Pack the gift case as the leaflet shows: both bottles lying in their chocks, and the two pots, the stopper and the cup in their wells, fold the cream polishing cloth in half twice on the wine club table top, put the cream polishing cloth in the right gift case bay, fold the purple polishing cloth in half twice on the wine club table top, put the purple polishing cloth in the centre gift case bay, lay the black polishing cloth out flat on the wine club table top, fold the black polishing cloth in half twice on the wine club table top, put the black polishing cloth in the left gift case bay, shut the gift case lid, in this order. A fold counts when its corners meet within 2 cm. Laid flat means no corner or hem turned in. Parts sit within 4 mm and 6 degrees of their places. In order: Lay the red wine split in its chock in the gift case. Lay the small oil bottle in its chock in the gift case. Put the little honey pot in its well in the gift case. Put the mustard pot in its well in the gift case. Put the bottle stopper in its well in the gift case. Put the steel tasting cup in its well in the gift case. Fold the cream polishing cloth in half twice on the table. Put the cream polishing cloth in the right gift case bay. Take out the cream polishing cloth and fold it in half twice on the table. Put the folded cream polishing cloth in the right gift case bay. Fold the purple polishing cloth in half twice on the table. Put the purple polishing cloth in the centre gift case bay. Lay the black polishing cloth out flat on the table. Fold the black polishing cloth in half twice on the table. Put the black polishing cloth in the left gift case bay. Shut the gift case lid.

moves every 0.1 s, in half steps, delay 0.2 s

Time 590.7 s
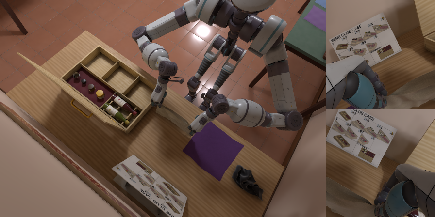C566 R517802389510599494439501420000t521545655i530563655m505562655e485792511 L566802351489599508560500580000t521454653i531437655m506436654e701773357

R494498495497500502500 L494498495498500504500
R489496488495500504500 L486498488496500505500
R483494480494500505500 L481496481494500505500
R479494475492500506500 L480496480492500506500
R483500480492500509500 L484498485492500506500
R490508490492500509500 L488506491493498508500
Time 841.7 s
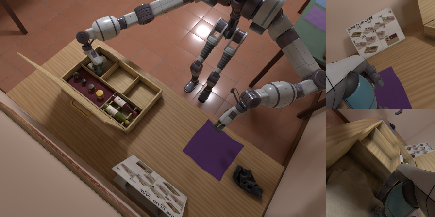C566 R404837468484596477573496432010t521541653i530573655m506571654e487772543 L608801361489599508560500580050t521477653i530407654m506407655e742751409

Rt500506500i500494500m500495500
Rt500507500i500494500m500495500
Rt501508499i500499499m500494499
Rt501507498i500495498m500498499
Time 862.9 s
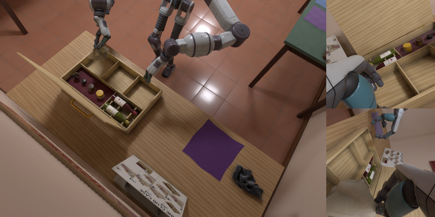C566 R415779478449571452569500427000t519549654i530566656m506559653e408808607 L502801440489599508559500580050t521477653i530407654m506407655e635751489

R505500496
R503500498 B500498500
R503500498 B500498500
hold
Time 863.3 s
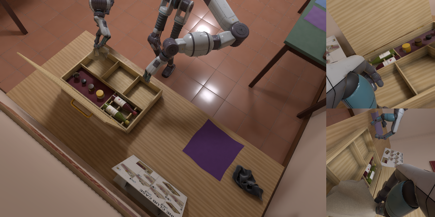C566 R415779478449571452569500427000t519549654i530566656m506559653e407808607 L501801441489599508559500580050t521477653i530407654m506407655e634751490

R502500499
hold
hold
hold
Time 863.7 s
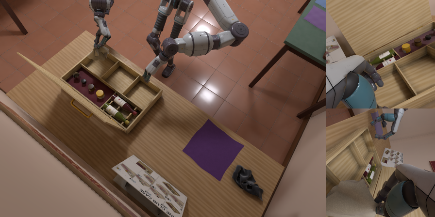C566 R415779478449571452569500427000t519549654i530566656m506559653e407808607 L500801441489599508559500580050t521477653i530407654m506407655e634751490

hold
hold
hold
hold
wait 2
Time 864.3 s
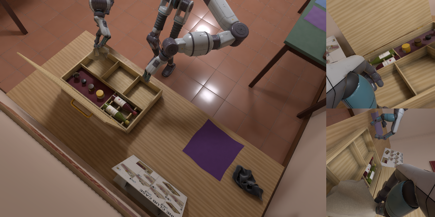C566 R415779477449571452569500427000t519549654i530566656m506559653e407808606 L501801441489599508559500580050t521477653i530407654m506407655e634751490

R502498503498494501500 L491492501498506504500
R504496505498486501500 L481484504495510506500
R503494508497480502500 L473476507494516509500
R504492509497476502500 L467472509494520512500
R507494510497474502500 L465470506492522513500
R507492507496474501500 L464470504491520514500
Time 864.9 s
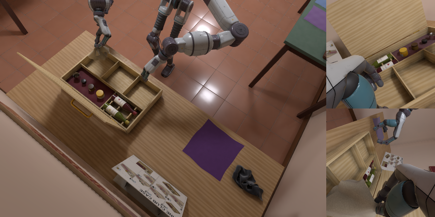C566 R416778478452570447574500433000t519549654i530566656m506559653e405807608 L497799441486599506564505576050t521477653i530407654m506407655e633751490

R506492508496474501500 L465470506492520516500
R506490508497474502500 L466470507493522515500
R507490510497472502500 L466470507493522515500
R507492510497472502500 L465468506492522513500
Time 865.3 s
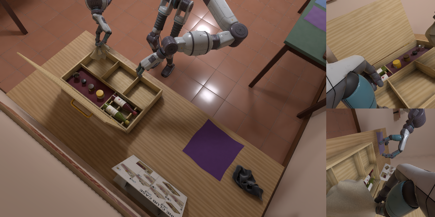C566 R418777480462567437585499448000t519549654i530566656m506559653e402806612 L489792443477597503574516565050t521477653i530407654m506407655e632751489

R504494509496474501500 L465470506491522514500
R505492506496474501500 L464468504493520515500
R505492506497474500500 L462470502495520514500
R507492507496474501500 L458470503499522513500
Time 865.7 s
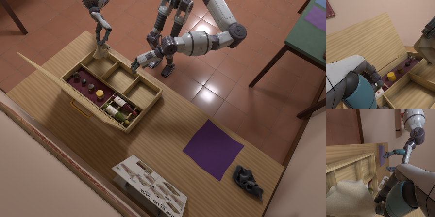C566 R420775481474565429594500465000t519549654i530566656m506559653e399804614 L482786444468595501582526551050t521477653i530407654m506407655e630752488

R507496507496474501500e501498494 L453472507503524510500e462506481
R505498506497472500500 L452474505507524507500
R505494506497472500500 L447472506510524507500
R506494505497474500500 L446472507510524507500
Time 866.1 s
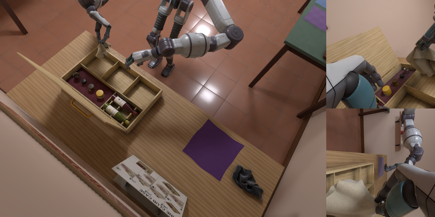C566 R422773483487562423599500483000t519549654i530566656m506559653e398803614 L473780445461592506586534538050t521477653i530407654m506407655e625753486

R506494505496474501500 L444474508510524507500
R506494505496474501500 L443474506510522507500
R505492506494474499500 L444476504510522507500
R504494505497474500500 L446476504507522507500
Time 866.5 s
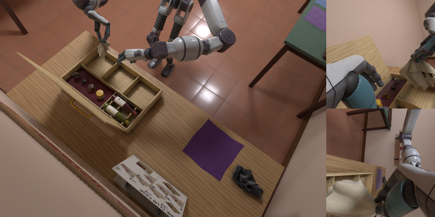C566 R424772484502560420600499502000t519549654i530566656m506559653e398801612 L462774447459589519590536525050t521477653i530407654m506407655e612757481

R502496503497480500500 L456480504506518505500
R504498502500486500500 L471488504505512504500e459502490
L487494502
R503498500500498500500 L497496502500502500500
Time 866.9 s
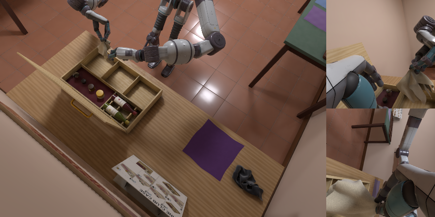C566 R425771485516558420598500520000t519549653i530566656m506559653e398799610 L451769449458586530591539513050t521477653i530407654m506407655e597761478

L501500502
hold
hold
hold
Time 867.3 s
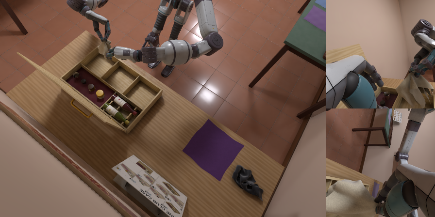C566 R426771485519558420597499523000t519549653i530566656m506559653e398799609 L450768449459585533591540511050t521477653i530407654m506407655e595760477

hold
R500498500
hold
hold
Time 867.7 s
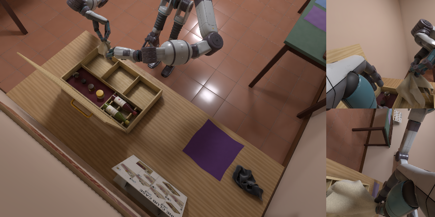C566 R425771485519558420597499523000t519549653i530566656m506559653e398799609 L449768449459585533591540511050t521477653i530407654m506407655e595760477

hold
hold
hold
hold
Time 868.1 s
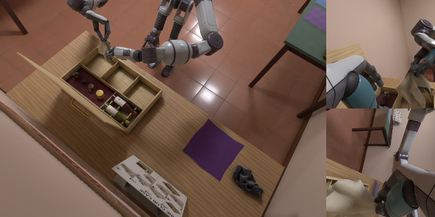C566 R425770485519558420597499523000t519549653i530566656m506559653e398799609 L449768449459585533591540511050t521477653i530407654m506407655e595760477

hold
hold
hold
hold
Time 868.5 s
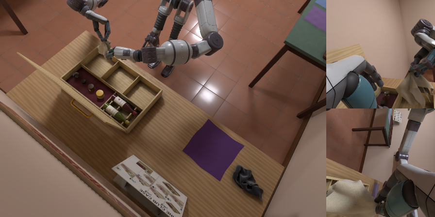C566 R425770485519558420597499523000t519549653i530566656m506559653e398799609 L450768449459585533591540511050t521477653i530407654m506407655e595760477

hold
hold
hold
hold
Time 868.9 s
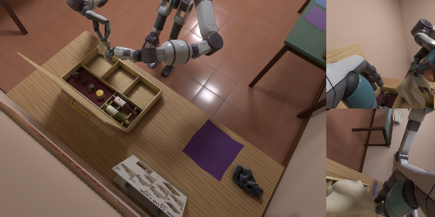C566 R425770485519558420597499523000t519549653i530566656m506559653e398799609 L449768449459585533591540511050t521477653i530407654m506407655e595760477

L491502501505500496500
L482504503511500492500
L472508505518500487500
L467510506522498486500
L466512507524498485500
L467510506524498482500
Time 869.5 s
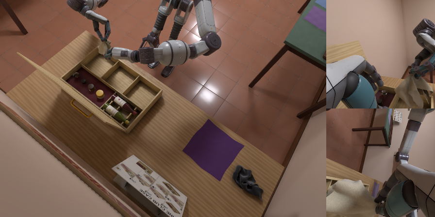C566 R426770485519558420597499522000t519549653i530566656m506559653e398799609 L447769450463585539593534514050t521477653i530407654m506407655e590760476

L467508506524500482500
L469510508523500484500
L467512509523498484500
L466512507523498484500e448488496
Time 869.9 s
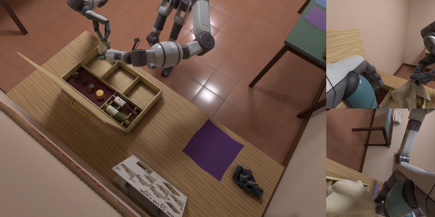C566 R426770485519558420597500522000t519549653i530566656m506559653e398799609 L440771452472580553596520520050t521477653i530407654m506407655e579759474

L465512506523498484500e446488497
L466512507521498485500e447490499
L464518511518500487500
L463520514513500491500
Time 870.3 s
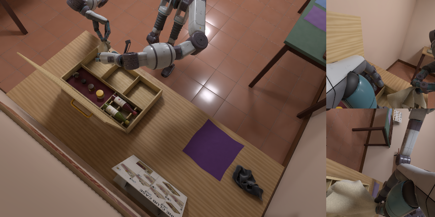C566 R425770485519558420597500522000t519549653i530566656m506559653e398799609 L434773454481573566597505522050t521477653i530407654m506407655e568757473

L469520515
L477512512502498499500
L490504507
L498502504500500500500
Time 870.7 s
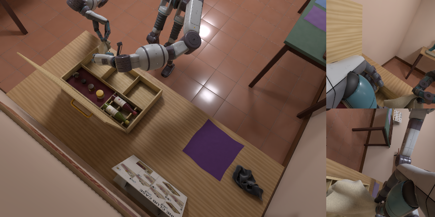C566 R425771485519558420597499522000t519549653i530566656m506559653e398799609 L427777457486567573597496523050t521477653i530407654m506407655e559758474

hold
hold
hold
hold
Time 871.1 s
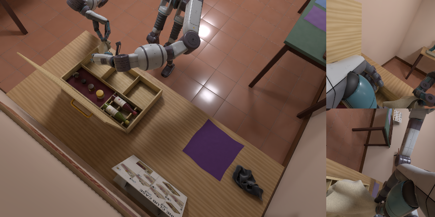C566 R426770485519558420597499523000t519549653i530566656m506559653e398799609 L426777458486567573597496523050t521477653i530407654m506407655e558758474

hold
hold
hold
hold
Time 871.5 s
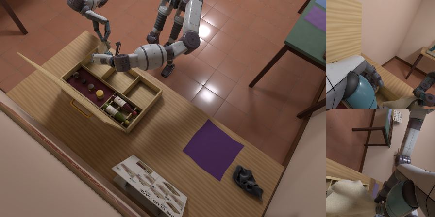C566 R425770485519558420597499523000t519549653i530566656m506559653e398799609 L425777458486567573597496523050t521477653i530407654m506407655e558758474

hold
hold
hold
hold
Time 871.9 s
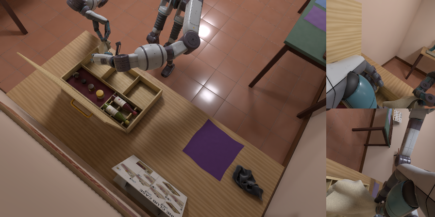C566 R425770485519558420597499523000t519549653i530566656m506559653e398799609 L425777458486567573597496523050t521477653i530407654m506407655e558758474

hold
hold
hold
hold
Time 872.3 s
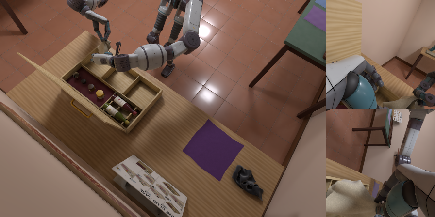C566 R425770485519558420597499523000t519549653i530566656m506559653e398799609 L425777458486567573597496523050t521477653i530407654m506407655e558758474

hold
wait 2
L499506506
L499512513t500498500i500501500m500502500
L498520521m500501500
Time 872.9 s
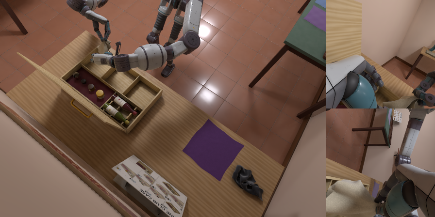C566 R425770485519558420597499523000t519549653i530566656m506559653e398799609 L425777458486567573597496523050t521477653i530407654m506407655e558758474

L499524526t501494500i500504500m500502500
L498526528t500499500i500502500
L499524526t500497500i500502500m500502500
L497518520t499500500
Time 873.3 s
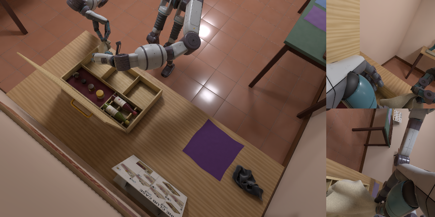C566 R425770485519558420597499523000t519549653i530566656m506559653e398799609 L425781462486567573597496523047t521475653i530408654m506408655e560761475

L498514511t500499500
Lt500495499i500504499m500502499
Lt501500500i500501500m500501500
Lt500496500i500503500m500502500
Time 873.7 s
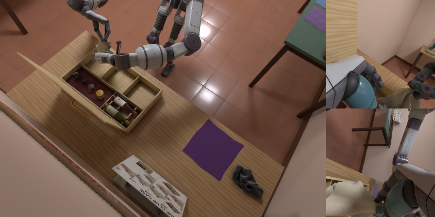C566 R425770485519558420597499523000t519549653i530566656m506559653e398799609 L425785466486567573597496523043t521473653i530410654m506410654e561763476

Lt500501501i500499501m500500501
Lt500497500i500503500m500504500
Lt500497500i500504500m500505500
Lt500498500i500501500m500501500
